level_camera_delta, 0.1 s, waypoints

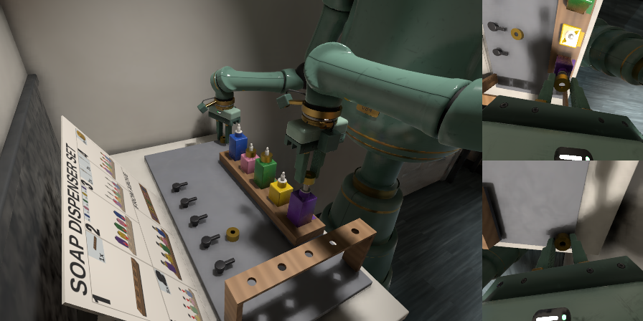R -42 467 872, 0 100 0, -75 0 66, 29. L 152 321 457, 0 100 0, 88 0 48, 29. Base. Camera 493, 2 54 84, 100 -4 0

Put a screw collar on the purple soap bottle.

R500500500500500500471 L499506500500501500471 B500500499
